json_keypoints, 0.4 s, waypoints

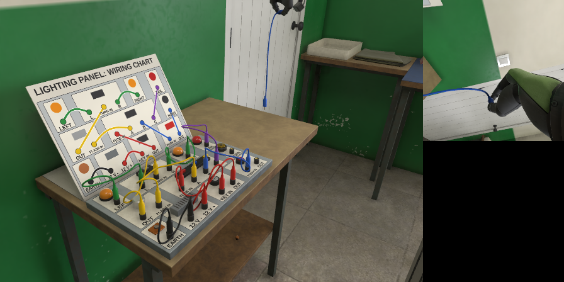R 374 -510 1213, -4 -73 -68, 86 -37 35, 0, tips 14 37 124, 16 59 126, 7 45 63, -10 43 55. Camera 345 620 1332, 19 -86 -47, -98 -22 1
{"arm": {"points": [378.0, -422.3, 1294.7, 365.2, -506.3, 1209.4, 382.4, -513.7, 1216.4], "thumb": [14.4, 37.4, 123.8], "index": [16.0, 59.1, 126.4], "middle": [6.8, 44.6, 62.9], "ring": [-10.0, 42.9, 55.5]}}

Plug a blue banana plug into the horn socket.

{"arm": {"points": [396.2, -389.0, 1300.7, 406.9, -454.6, 1200.3, 424.7, -459.9, 1207.6], "thumb": [16.9, 55.8, 116.8], "index": [19.2, 38.9, 118.5], "middle": [6.8, 44.7, 62.9], "ring": [-10.0, 42.6, 55.9]}}
